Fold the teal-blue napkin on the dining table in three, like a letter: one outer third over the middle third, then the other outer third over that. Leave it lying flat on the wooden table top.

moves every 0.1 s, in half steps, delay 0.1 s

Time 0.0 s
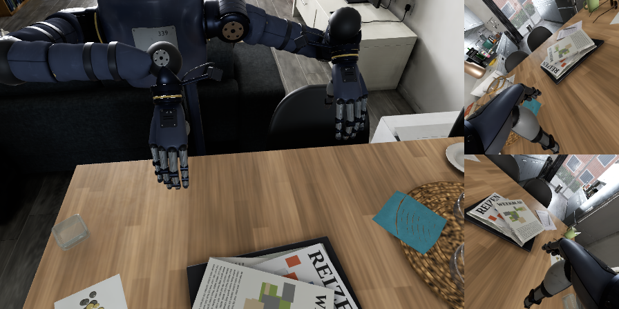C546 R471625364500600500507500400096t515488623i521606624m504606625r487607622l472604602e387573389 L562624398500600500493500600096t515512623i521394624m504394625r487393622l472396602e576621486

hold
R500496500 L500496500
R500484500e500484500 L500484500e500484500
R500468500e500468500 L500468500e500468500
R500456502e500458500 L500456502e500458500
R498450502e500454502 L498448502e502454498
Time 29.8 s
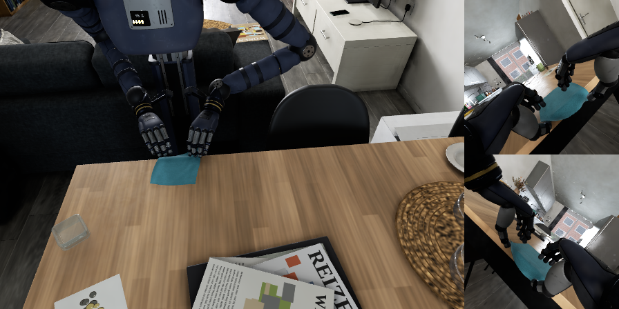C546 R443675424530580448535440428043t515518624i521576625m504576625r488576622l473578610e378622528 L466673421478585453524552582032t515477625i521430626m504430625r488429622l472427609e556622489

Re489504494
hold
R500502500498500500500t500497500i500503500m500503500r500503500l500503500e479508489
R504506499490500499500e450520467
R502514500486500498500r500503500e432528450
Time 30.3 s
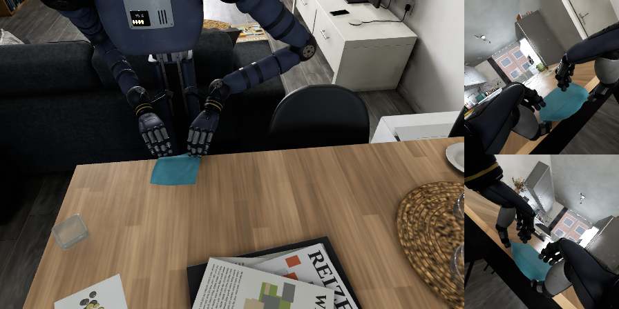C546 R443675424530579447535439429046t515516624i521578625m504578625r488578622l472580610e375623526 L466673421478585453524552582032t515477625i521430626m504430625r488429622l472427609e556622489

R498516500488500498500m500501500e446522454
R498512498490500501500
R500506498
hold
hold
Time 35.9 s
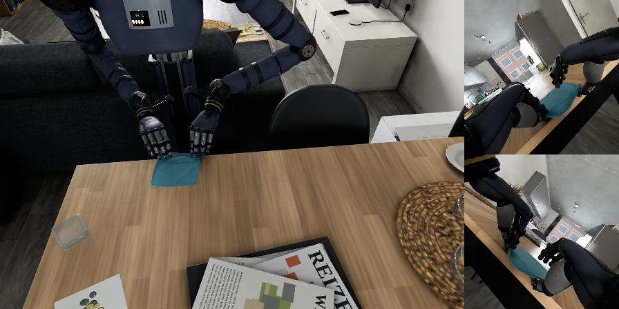C546 R444673419530574440535432435038t515521624i521574625m504574625r488573622l472575610e369628518 L466673421478585453524552582000t512457625i520449626m504451626r487453621l473451610e556622489

R498502502t500507499i500497500m500498500r500496500l500496500
Rt500504500i500495500m500495500r500495500l500496500
R500500502t500503500l500496500
R500500502t500502501i500495500m500495500r500495500l500495500
R497502504t500503500i500495500m500495500
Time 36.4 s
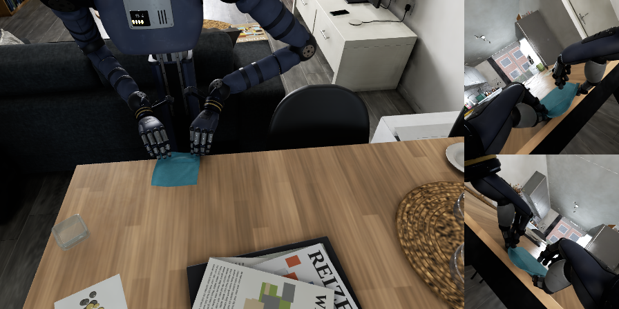C546 R443673419530574440535432435026t515527624i521567625m504568625r488566622l472568610e368628518 L466673421478585453524552582000t512457625i520449626m504451626r487453621l473451610e556622489

Rt500504500i500495500m500495500r500495500l500495500
Rt499505500i500495500m500494500
R500500502i500495500m500494500r500496500l500495500
R498502502t500505500i500496500m500495500
R498502502t500503499m500499499r500494500l501494500
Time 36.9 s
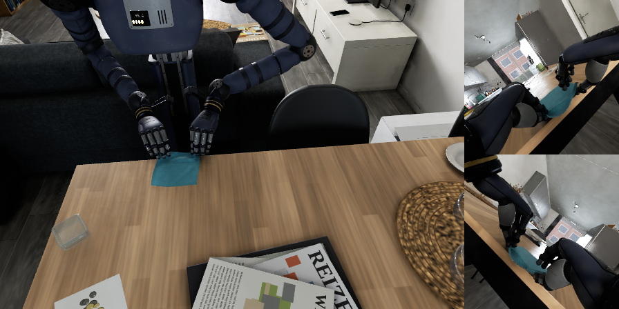C546 R443673420530574440535432435012t515533625i521560626m504559626r488560622l472561610e367628518 L466673421478585453524552582000t512457625i520449626m504451626r487453621l473451610e556622489

Rt501507498i500496499m500498499r500494500l501494500
R498500502t500504500i500495500m500495500r500494499l500494499
Rm500496500r500494499l500494499
Rt499502501i500496500m500495500r500494500l500495500
Rt500504500i500494499m500495500l500496500
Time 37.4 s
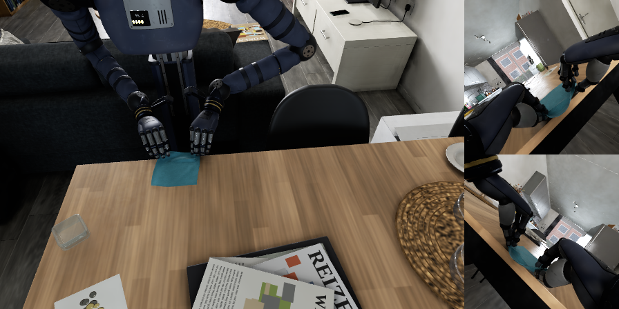C546 R443674420530574440535432435001t515538624i521554626m504554625r487552621l472553609e366628518 L466673421478585453524552582000t512457625i520449626m504451626r487453621l473451610e556622489

Rt500505500
Rt500506500i500495499m500495500
Rt500507500i500495499
Rt500505498i500497499m500499499
Rt501511496i499492497m500495498
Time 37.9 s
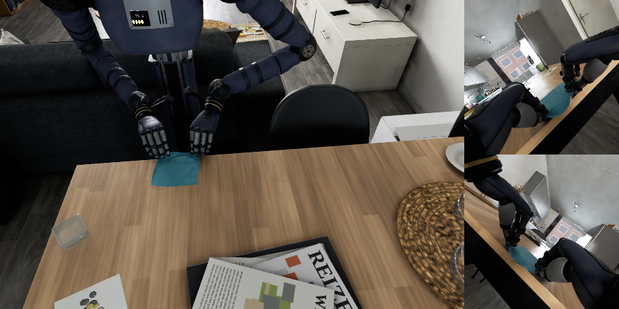C546 R442674420530574440535432435000t515540626i521552626m504550627r488547622l472549609e366628518 L466673421478585453524552582000t512457625i520449626m504451626r487453621l473451610e556622489

Rt501517494i499490496m500494497
Rt502519494i499491497
Rm501495498
hold
hold
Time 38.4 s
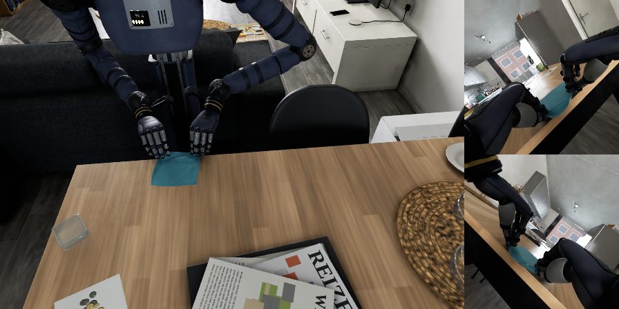C546 R442674420530574440535432435000t514540626i521551626m503548626r488547622l472549609e366628518 L466673421478585453524552582000t512457625i520449626m504451626r487453621l473451610e556622489

hold
Re511498508
Re524494517
Re530492520
Re526492518
Re524494513
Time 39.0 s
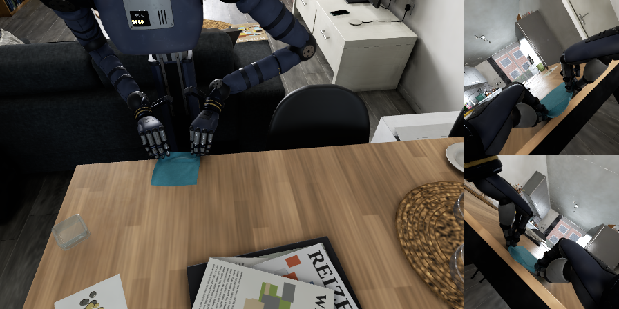C546 R442674420530574439535432435000t514540626i521551626m504548626r488547622l472549609e370627521 L466673421478585453524552582000t512457625i520449626m504451626r487453621l473451610e556622489

R500500500e522494513
Re521494511
Re519494511
Re519494509
Re519494509
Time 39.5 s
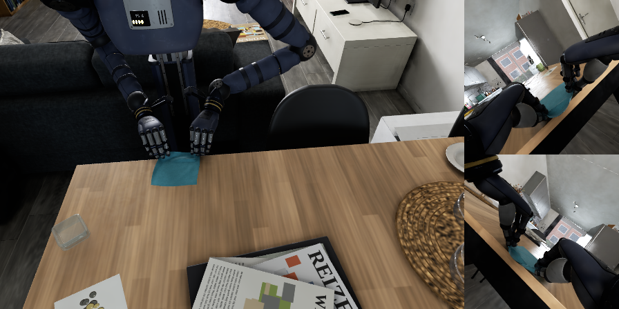C546 R443674420530574440535432435000t514540626i521551626m504548626r488547622l472549609e376625524 L466673421478585453524552582000t512457625i520449626m504451626r487453621l473451610e556622489

Re519496509
Re517496508
Re519494507
Re521492507
R500500500504500499500e514496504 L500500500502500500500
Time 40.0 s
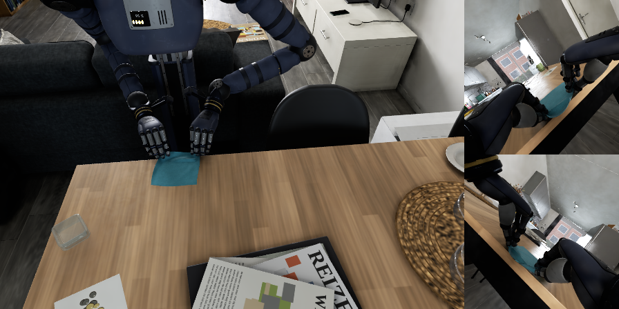C546 R442674420530574440535432435000t514541626i521551626m504548626r488547622l472549609e381623527 L466673421478585453524552582000t512457625i520449626m504451626r487453621l473451610e556622489

R499496496518500500500e486504496 L503498496508502501500
R497490494528500502500 L505494495512502502500
R495488491532500502500 L505492493516500502500
R497488492534500503500 L505492491518500500500
R497488490534500503500e454532451 L506490489522500501500
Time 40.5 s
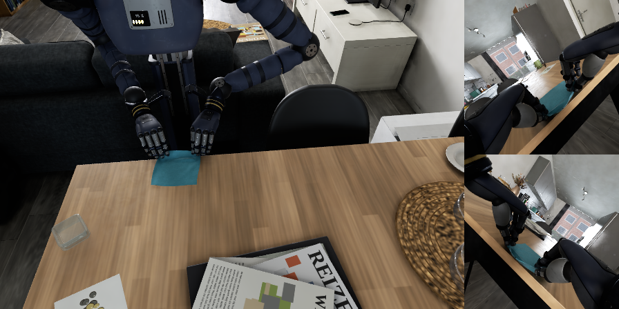C546 R442673419530582451535443426000t514541626i521551626m504548626r488547622l472549609e377625524 L467673421477588459524546585000t512457625i520449626m504451626r487453621l473451610e558620487

R498490488534498503500e460536442 L504490484526500502500
R498492486534498503500e467538433 L502492482528500502500
R498494484534500503500e474538426 L502494484528500502500
R498496484534500503500 L502496484528500502500
R500496486530500502500 L502496486524500501500
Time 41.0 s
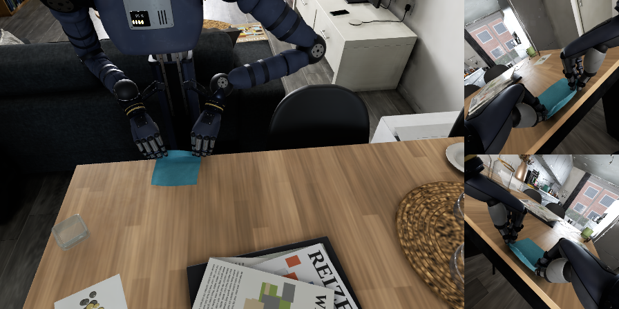C546 R441670417527595483536474411000t514541626i521551626m504549626r488547622l472549609e367635508 L468670418475595482523523594000t512457625i520449626m504450626r487453621l473451610e561618477

R501498492518500502500
L500500498504500501500
hold
hold
R499500492510500499500 L499500492512498500500
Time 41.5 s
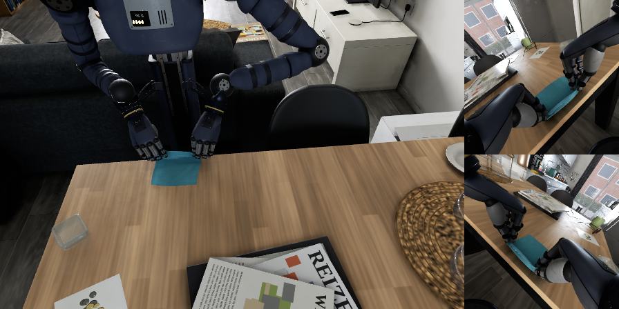C546 R441670415526597497537487408000t515541626i521551626m504549626r488547622l472549609e368639500 L468670416474596493523513596000t512457625i520449626m504450626r487453621l473451610e562617472

R498502484522500501500 L500500484522498501500
R499504478528500502500e502522430 L499502478528500502500
R499504478530500502500e492520414 L499506476532500502500
R497506477532500502500 L499506476532500502500
R497510477532498502500 L499508476532500502500
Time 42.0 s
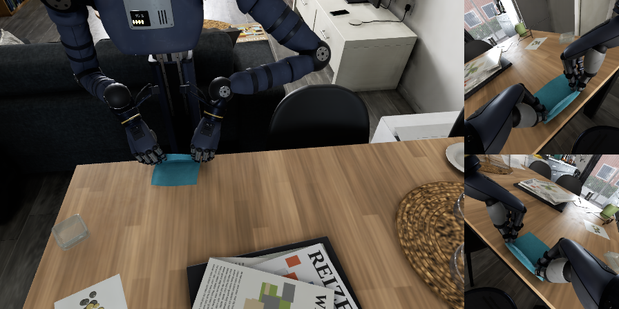C546 R441671412525595516537506407000t515541626i521551626m504549626r488547622l472549609e369643486 L468671413473595513522493597000t511457625i520449626m504450626r487453621l473451610e561616463

R501510478530498502500e508508428 L499510478530500502500
R501510480526500502500e494502428 L501510480526500502500
R498508484522500503500e497500447 L500508484520500501500
R497504490516500502500e506502469 L499506490516500500500
R499502496 Lm500508496
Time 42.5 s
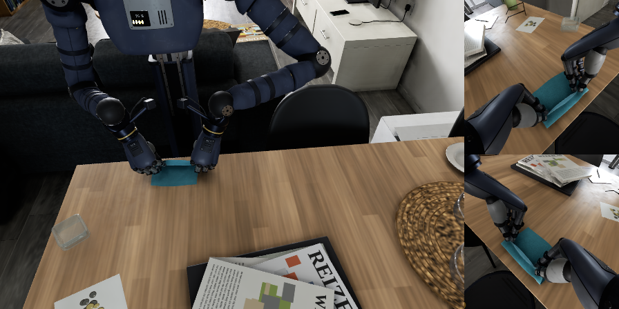C546 R441673407523588541537531412000t515541625i521551626m504549627r488547622l472549609e370645468 L468673408471588537523469592000t511458625i520450625m504450626r487453621l473451610e558615452

R500500498 L500500500
R500500500500500500500
R500500500
R500500500498500500500 L500502498498500502500
R504502499486500498500t501511497i499493498m500498498r500503500l500503500 L501502496484500500500t505485495i501507497m502504497r500497501l499498500
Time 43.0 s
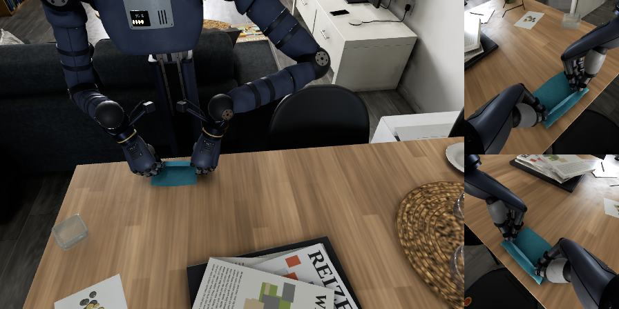C546 R441673407523587544537534413000t515541625i521551626m504549627r488547622l472549609e371645466 L468673407471587540523466591000t511458625i520450625m503450626r487453621l473451610e557615450

R506502497472502498500t501505498i500497498m500501498r500504500l500504500 L501504496470500498500t505493498i501503499m501502499r500496500l499497500
R504500499464502497500t501492499i500509500m500511499r500510500l500512501 L498502498466502497500t504508499i501490501m501491499r500489500l499490500
R502498498464500497500t501500498i500504500m501504499r500504500l500504500 L498498498464500497500t504501499i500496500m500498499r500495500l500495500
R503498496464500497500t501492499i500511499m501510500r500509500l500508500 L499498496464500497500t504510499i500487499m501490499r500491500l500491500e503510535
R503498494464500497500t500497500i500503499m500503500r500504500l501503500 L497498494464500499500t501504500i500495500m500497500r500497500l501497500
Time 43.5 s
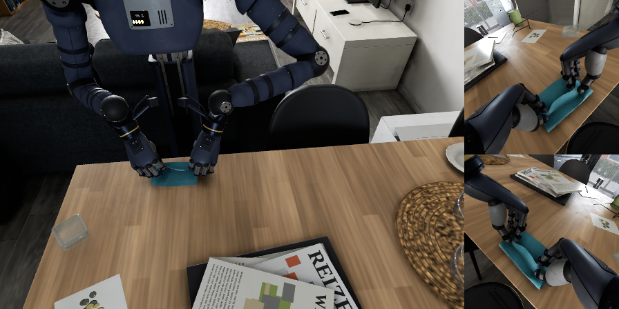C546 R442674405525595521537511408003t515538624i521556626m504556625r488555622l472558610e367644475 L468674405473595517523489597001t514461624i521446626m504445625r487445621l472443610e558617457

R503498494466500497500t500489500i500509499m500510500r500509500l500509500 L499498494466500499500t500510500i500490500m500490500r500490500l501490500
R503500494468500498500i500507500m500508500r500509500l500508500 L499498494468500498500t499508500i500493500m500492500r500491500
R501500492472500498500l500507500 L499500492472500498500l500493499
R501500492478500499500 L499500490476500499500
R501500490486500498500l500502500 L501502490l500498500
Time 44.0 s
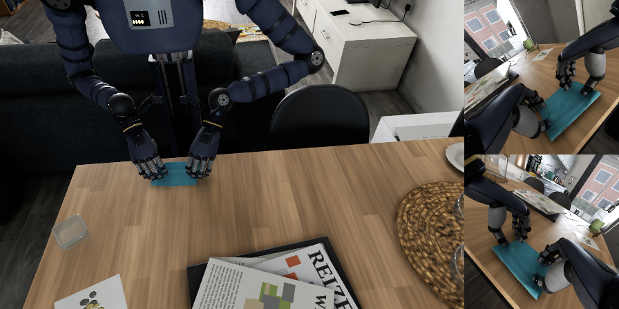C546 R443674402527596493537484408023t515528624i521566625m504566625r487566622l472567609e364642485 L467673402474596489523517596022t515472624i521434625m504434625r487434621l473433610e557621467

R501502490 L502502488t500501500
R499502492
hold
R500500500
L500500500498500500500
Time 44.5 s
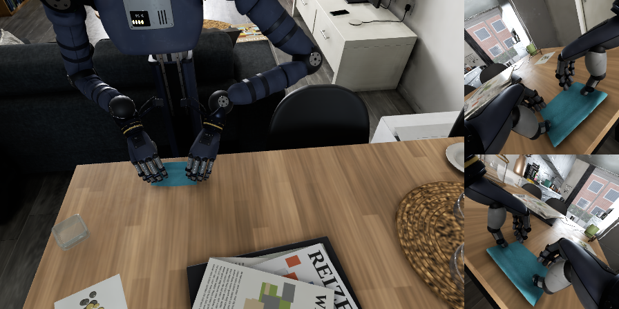C546 R443674400528595485537476410025t515527624i521567625m504567625r487568622l472570609e364642486 L467674400475595482523524594026t515474624i521433625m504433625r487432621l473430609e557622468

L500500500
hold
R500498500 L500498500
R500490500 L500490500
R496480499t500495500i500505500m500505500r500504500l500505500 L500482500502498500500t500505500i500495500m500495500r500495500l500495500e503494490
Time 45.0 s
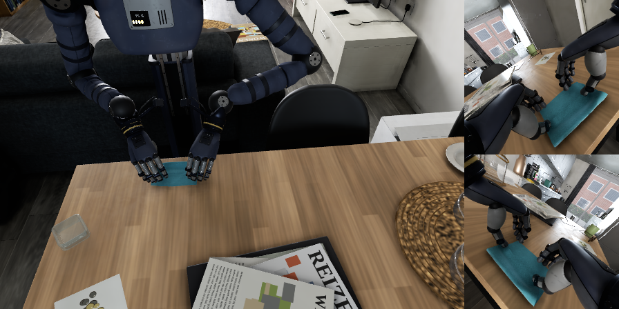C546 R443674400528595485537476410025t515527624i521567625m504567625r487568622l472570609e364642486 L467674400475595481523525594026t515474624i521433625m504433625r487432621l473430609e557622468

R480472499496500499500t500487500i500514500m500513500r500512500l500513500 L498480500504486499500t500510500i500490500m500490500r500490500l500490500e491506491
R456468500492500501500t500487500m500513500r500512500l500513500 L494480499509472495500
R424472510490500501500m500508500r500509500 L482482501513456492500
R401478519486500498500 L467484506517442490500
R390486523484500498500 L458490508519434491500e365582485
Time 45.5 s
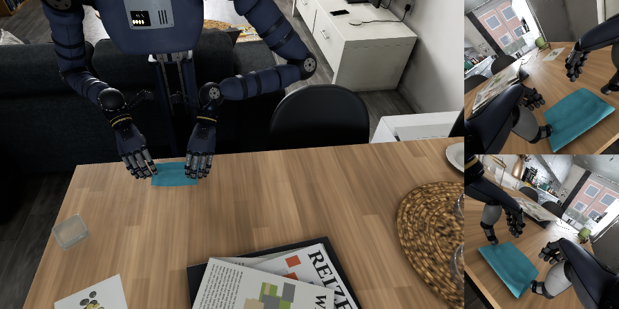C546 R433666400527594481537471412052t515514624i521580625m504581625r487581622l472584610e355638488 L466669400481597483504518598045t515483624i521423625m504423625r487423621l472421609e550628467

R390494525484500500500 L456496508520432489500e353570482
R392498525484500500500 L458500508522434489500e347552481
R395498526486500500500 L461500507519436491500e355534482
R412498522488500500500 L467500506515448492500e383518488
R435500515490502501500 L475500505511464493500e408510507
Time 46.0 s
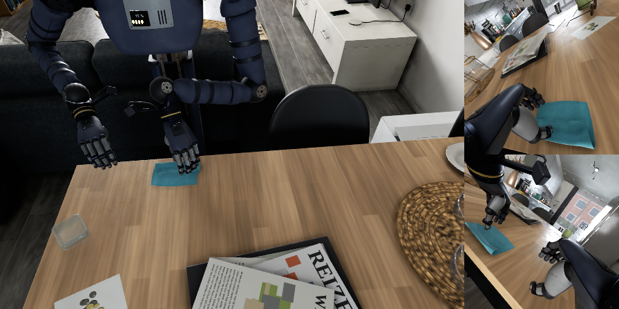C546 R403664407528590467536458417053t515513624i521581625m504581625r487582622l472584609e330615503 L456668402497600495446502584046t515484624i521423625m504423625r487422621l473420609e512644463

R467502508 L488500502506482497500e445506515
hold
R500500500500500500500
hold
hold
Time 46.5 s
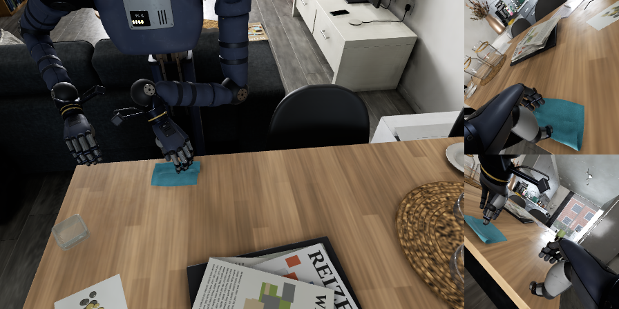C546 R394664409528588463536454419053t515513624i521581625m504581625r487582622l472584609e328608508 L453667403500600500432500574046t515484624i521423625m504423625r487422621l473420609e499645464

L500512502
L502524502
L502528502500502498500
L500526500
L500520500
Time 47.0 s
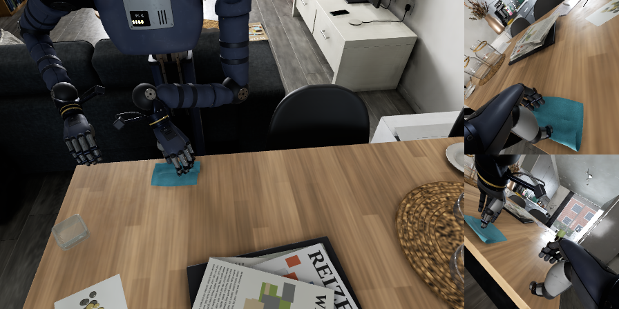C546 R394664409528588463536454419053t515513624i521581625m504581625r487582622l472584609e328608508 L453671403500600500433500574046t515484624i521423625m504423625r487422621l473420609e500646465

L500514500
L500508500
L500504500
L500502500
hold
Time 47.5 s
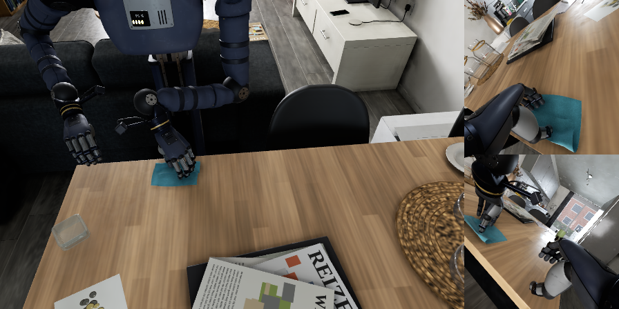C546 R394664409528588463536454419053t515513624i521581625m504581625r487582622l472584609e328608508 L453675403501600500433500574046t515484624i521423625m504423625r487422621l473420609e500646466

hold
L500502500
L500504500
L500504500500506500500
L500504500500520500500
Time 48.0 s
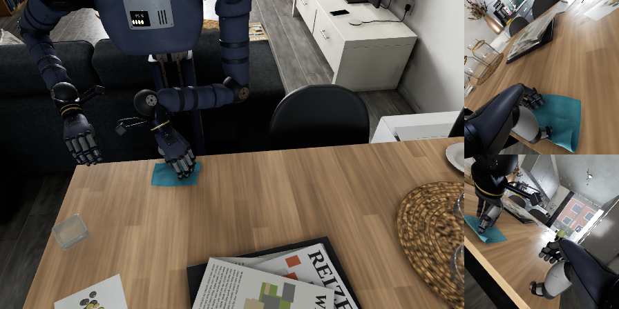C546 R394664409528588463536454419053t515513624i521581625m504581625r487582622l472584609e328608508 L453676403501600500433500574046t515484624i521423625m504423625r487422621l473420609e500646467

L502506500500544500500
L502506500500568500500
L504504503500582500500
L504504503500588500500
L502506500500590500500
